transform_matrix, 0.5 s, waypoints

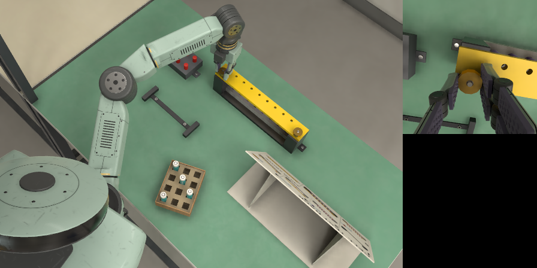R 846 -20 124, 0 0 -100, -2 -100 0, 27. Base. Camera 76 -358 1367, 38 20 -90, 52 -85 3
matrix: 1.000 -0.019 0.001 0.846 -0.019 -1.000 -0.003 -0.020 0.001 0.003 -1.000 0.124; gripper: 0.027
base: 0.000 0.000 0.000

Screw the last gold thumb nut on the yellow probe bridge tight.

matrix: 0.425 -0.905 -0.002 0.846 -0.905 -0.425 -0.003 -0.020 0.001 0.003 -1.000 0.124; gripper: 0.000
